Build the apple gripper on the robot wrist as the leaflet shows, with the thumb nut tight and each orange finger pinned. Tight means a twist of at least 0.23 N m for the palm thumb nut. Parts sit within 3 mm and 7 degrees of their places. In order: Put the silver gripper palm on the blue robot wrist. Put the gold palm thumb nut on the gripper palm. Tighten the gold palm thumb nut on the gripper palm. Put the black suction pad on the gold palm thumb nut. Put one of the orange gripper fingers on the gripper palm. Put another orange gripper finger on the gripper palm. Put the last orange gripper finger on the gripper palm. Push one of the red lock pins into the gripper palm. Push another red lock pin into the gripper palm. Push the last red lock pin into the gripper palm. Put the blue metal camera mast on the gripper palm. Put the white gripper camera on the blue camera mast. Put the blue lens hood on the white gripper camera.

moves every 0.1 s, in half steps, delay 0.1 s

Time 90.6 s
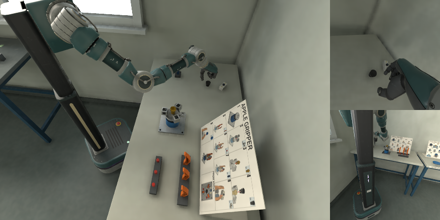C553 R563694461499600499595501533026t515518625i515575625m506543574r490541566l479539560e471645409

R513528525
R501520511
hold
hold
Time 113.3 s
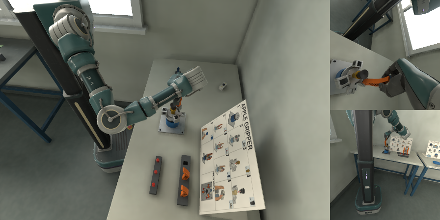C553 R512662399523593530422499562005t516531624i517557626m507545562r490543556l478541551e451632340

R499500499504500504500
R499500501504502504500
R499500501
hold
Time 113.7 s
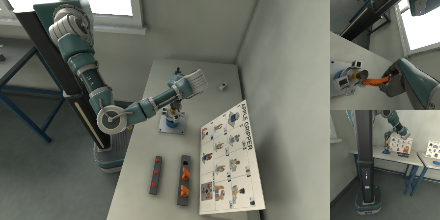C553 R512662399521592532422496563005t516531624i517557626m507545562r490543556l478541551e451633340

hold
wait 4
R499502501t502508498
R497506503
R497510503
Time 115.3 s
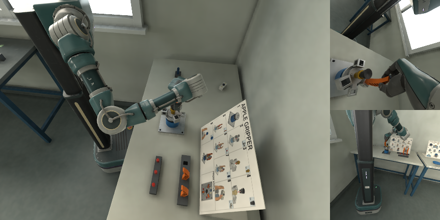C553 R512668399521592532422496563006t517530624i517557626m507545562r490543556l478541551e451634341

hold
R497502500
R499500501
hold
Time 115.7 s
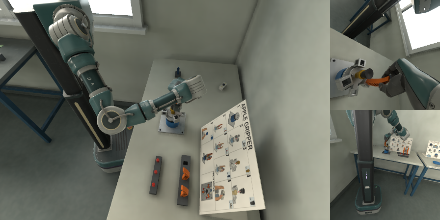C553 R512669399521592532422496563006t517531624i517557626m507545562r490543556l478541551e450635341

hold
hold
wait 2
R496502502t500505499i500495498
R496502502499500501500t500501500i500499500
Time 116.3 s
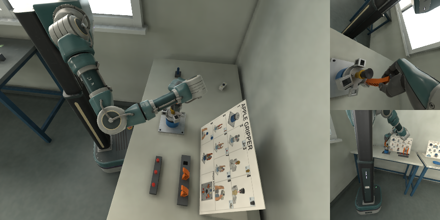C553 R512669399521592532422496563006t517531624i517557626m507545562r490543556l478541551e450635341

R497500500t500499500i500501500
R497500500t501498500i501501500
Rt501498500i500502500
R496494499t501497500i500502500
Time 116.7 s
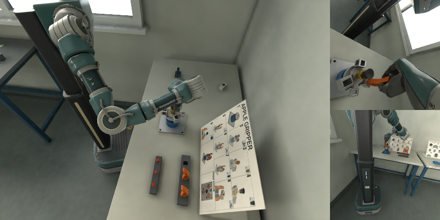C553 R512669399520593532422495563008t517529624i517559626m507545562r490543556l478541551e451635341

R494474495t500493500i499510500m500499503r500499502l500499501
R492458485500502500500t499490500i499514499m500499504r500499504l500499503
R493464454499514501500t498493500m500499508r500497505l501498506
R494484422499528501500t499498500i499506500m499499507r500499506
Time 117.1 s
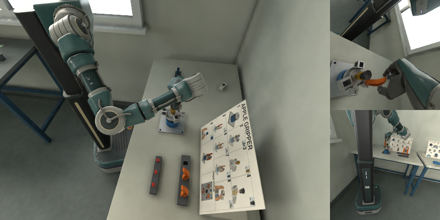C553 R511663394521593531425495566023t516520624i516572625m507544567r490541560l478540554e448631337

R497502401497534500500t499501500m499500506l500500503
R497512395497536500500m500500504r500501503l500500503
R501512397497536500500r500500502l500500502
R504512399497536500500r500500502
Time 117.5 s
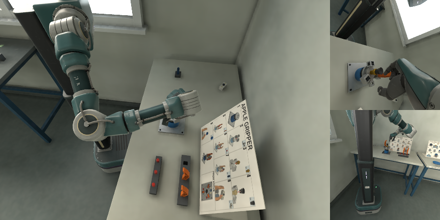C553 R511664374527593524443496582023t515520624i515574626m506543573r490541564l479539558e439625329

R504512402497536500500l500500501
R501512402497536500500
R503514404497536500500
R506516403497538500500
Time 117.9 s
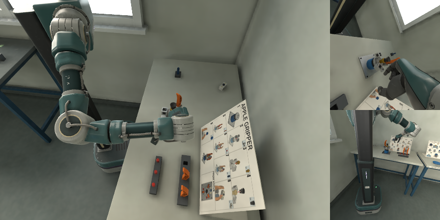C553 R513668349533594513470497595023t515521624i515574626m507544574r490541566l478539559e428620324

R506520403497538500500e483496495
R503522404496536502500
R500520404496536502500
R502520408497534500500
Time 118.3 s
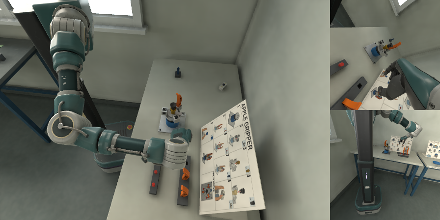C553 R514672330534594504494498600023t515521624i515574626m507544574r490541566l478539559e425620323

R503520425497528500500
R505522446497520500500
R503520473497512500500
R500514492
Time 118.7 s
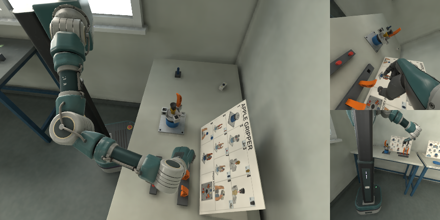C553 R515677314533594497513499599023t515521624i515574626m507544574r490541566l478539559e426621324

R497506500
hold
hold
R500524500t500502501i500496500
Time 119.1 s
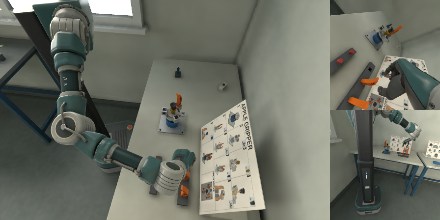C553 R516678314533594496514500599023t515521624i515574626m507544574r490541566l478539559e426621324

R501550499499498499500t500504501i500494500
R501552501t500505500i500494500
R502540504t500506500i500494500
R499524504t500506500i500494500
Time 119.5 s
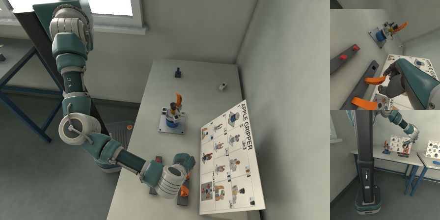C553 R517689313534594496513500599015t515525625i515567626m507544574r490541566l478539559e430626327

R497512503i500494500
R496504502t500505500i501494500
Rt500506500i501494500
R497498503t500506500i501493500
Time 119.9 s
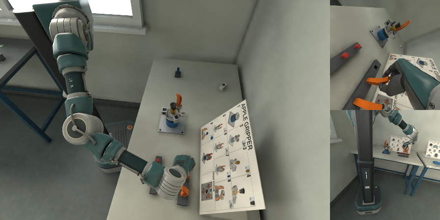C553 R517691313534594496513500599006t515531625i516560626m507544574r490541566l478539559e431627328

Rt500503499i500497499
Rt500506497i501493497m500500499r500500499l501500499
Rt500510496i501490496m500500497r500500497l501500497
hold
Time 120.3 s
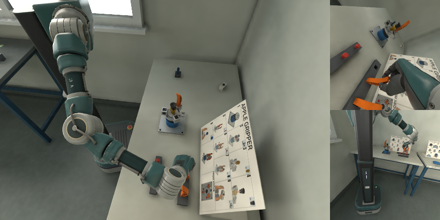C553 R517691313534594496513500599004t515532624i516559626m507544573r490541565l479539558e431627328

Rm500500497r500500497l501500497
Rt501509498m500500497r500500497l500500498
Rm500500497l500500498
Rm500500497r500500497l500500498
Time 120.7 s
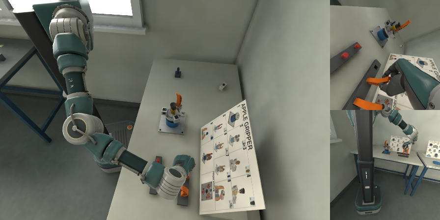C553 R517691313534594496513500599004t515532624i516559626m507544569r491540561l479539555e431627328

hold
Rm500500497r499501497l500501498
hold
Rm500500497l500501498
R496496502
Rm500501498r500501499l500501499
hold
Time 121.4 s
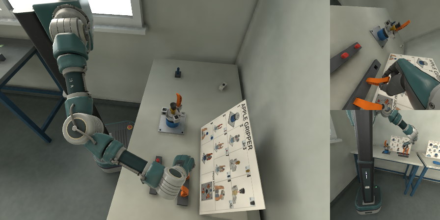C553 R517691313534594496513500599004t515532624i516559626m507544564r490541557l478541552e431627328

hold
R497490503r500501499
R497480503e498488493
R497470503e497480489
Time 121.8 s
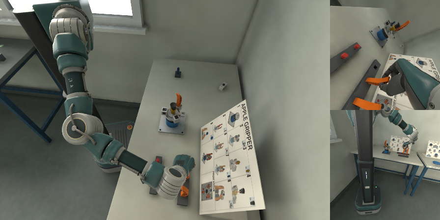C553 R517689313534594496513500599005t515532624i516559626m507545563r490542556l478541551e431627328

R495462506500502500500e491482489
R497450519500508500500
R495444536500516500500
R491456559500526500500
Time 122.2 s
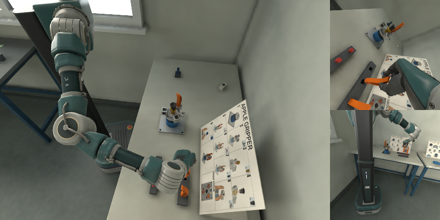C553 R517679317533594493519500598005t515532624i516559626m507545563r490543556l478541551e424622324

R487470574500532500500
R486472579500534500500
R489468576499536499500
R489470579500536500500
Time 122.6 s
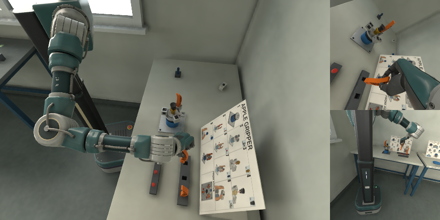C553 R515674331531594485540501592005t515532624i516559626m507545563r490543556l478541551e414622323

R492472581500536500500
R493472583500536500500
R492474587500536500500
R492474587500534500500
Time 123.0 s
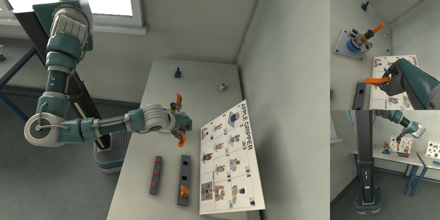C553 R513667350525594476565502576005t515532624i516559626m507545563r490543556l478541551e408621322

R492474584500536500500e521496497
R492474581501536501500
R490474580501536501500
R488472580500536500500
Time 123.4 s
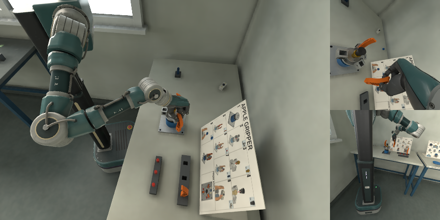C553 R511662367517594470583503556005t515532624i516559626m507545563r490543556l478541551e415620322

R487472577500534500500
R491486561500528500500
R494502543500520500500
R494512524500510500500
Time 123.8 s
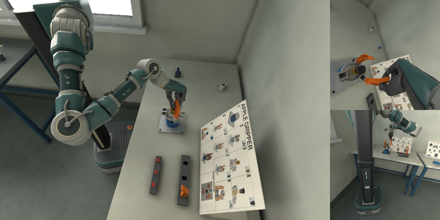C553 R510659380511594467593503537005t515532624i516559626m507545563r490543556l478541551e428622324

R495512512
R496508504
R497504500500500500500
R499500501
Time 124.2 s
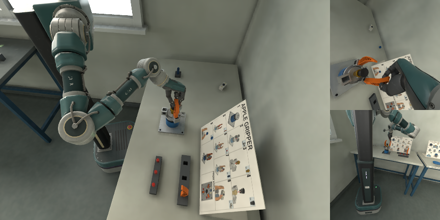C553 R509661381510594467593503536005t515532624i516559626m507545563r490543556l478541551e429624325

hold
R497498503
hold
R497500503
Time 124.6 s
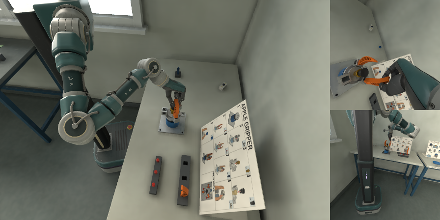C553 R509661381510594467593503536005t515532624i516559626m507545563r490543556l478541551e428624325

R500504506500502497500
R503508508
R503506508
hold
